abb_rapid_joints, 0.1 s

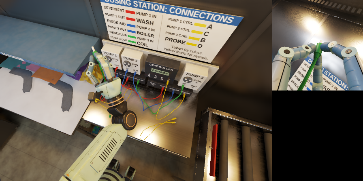R joints 8 -15 116 138 77 -50, 436 114 1576, 53 60 60, 63 -75 20, 11, tips 0 -12 145, 13 7 146, -12 7 145. Torso joints 280. Base. Camera 199 -141 1909, 44 20 -88, 38 -93 -2
MoveAbsJ [7.5,-14.7,115.9,137.6,76.9,-50.5], vmax, fine, tool0;
g_MoveTo 11.4;
Set_thumb [0.0,-12.1,145.4];
Set_index [13.2,7.1,145.7];
Set_middle [-12.0,7.2,145.3];
Set_torso [280.0];
Set_base [0.0,0.0,0.0];

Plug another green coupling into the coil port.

MoveAbsJ [14.6,-14.7,116.0,137.6,79.0,-48.7], vmax, fine, tool0;
g_MoveTo 0.0;
Set_thumb [0.0,-6.6,142.8];
Set_index [8.6,4.8,143.8];
Set_middle [-6.0,3.2,142.2];
